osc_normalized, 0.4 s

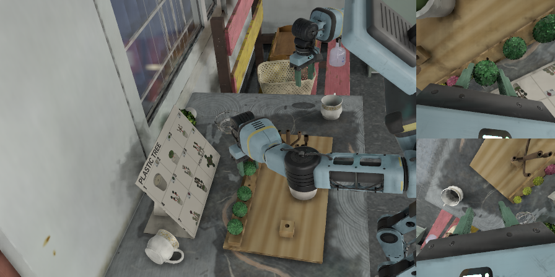R 449 -326 272, 0 0 -100, 61 79 0, 56. L 610 27 117, 0 0 -100, 72 70 0, 50. Base. Camera 315 1057 1164, 30 -71 -63, -95 -27 -14

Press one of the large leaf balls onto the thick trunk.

[0.000, 0.000, 0.000, 0.000, 0.000, 0.000, -0.02, -0.229, -0.116, 0.482, 0.000, 0.000, 0.000, 0.28, 0.000, 0.000, 0.000]
